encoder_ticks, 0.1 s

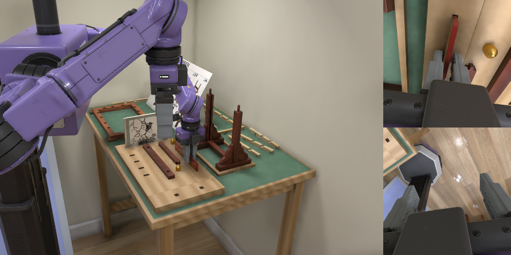R joints 170 89 42 122 -1 -159 106, 349 -383 367, 0 0 -100, 0 -100 0, 94. L joints 91 20 61 94 -70 -73 24, 463 47 23, 0 0 -100, -94 -35 0, 16. Torso joints 846. Base. Camera 318 -1022 653, 13 90 -43, 99 -13 3
3986,3064,2527,3432,2033,240,3255,94,3088,2276,2746,3115,1247,1220,2325,16,846,0,0,2048

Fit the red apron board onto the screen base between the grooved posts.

3986,3064,2527,3433,2033,239,3255,94,3088,2276,2745,3116,1247,1221,2325,0,846,0,0,2048
